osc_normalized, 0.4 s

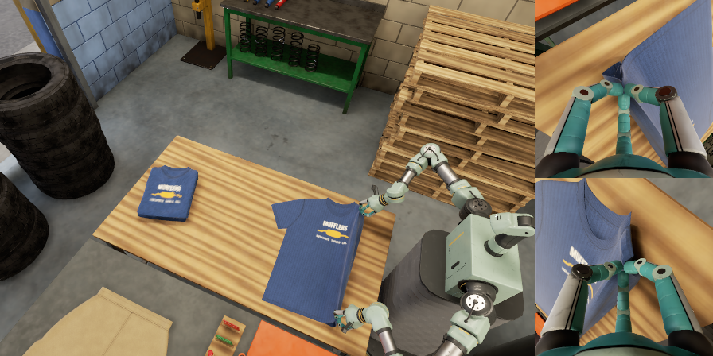R 454 -297 78, 47 0 -88, -88 0 -47, 3, tips 0 -10 144, 7 4 143, -8 4 143. L 455 310 78, 47 1 -88, 88 0 47, 1, tips 0 9 142, 8 -4 141, -6 -3 141. Base. Camera 681 802 1604, 18 -58 -80, -94 -34 4

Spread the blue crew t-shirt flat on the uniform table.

[-0.157, -0.002, -0.079, -0.004, 0.101, 0.000, 0.58, 0.000, 0.000, 0.000, 0.000, 0.000, 0.000, 0.000, 0.000, 0.000, -0.168, -0.008, -0.076, -0.006, 0.108, -0.001, 0.65, 0.000, 0.000, 0.000, 0.000, 0.000, 0.000, 0.000, 0.000, 0.000, 0.000, 0.000, 0.000]
